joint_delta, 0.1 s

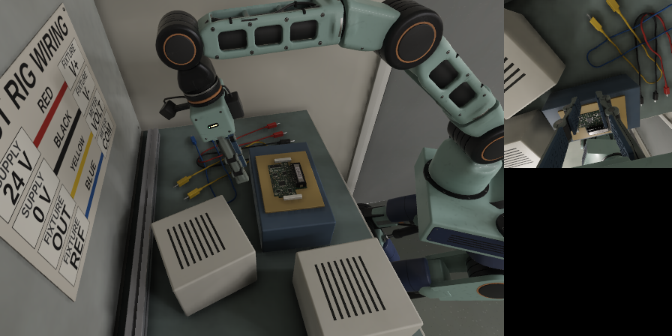R joints -24 43 4 49 -1 103 3, 523 244 992, -23 -10 -97, 41 -91 -1, 32. Torso joints 222. Base. Camera 344 666 1447, 24 -66 -71, -95 -30 -4

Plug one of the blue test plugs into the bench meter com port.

R500502501480499518500500 T475 B500500500
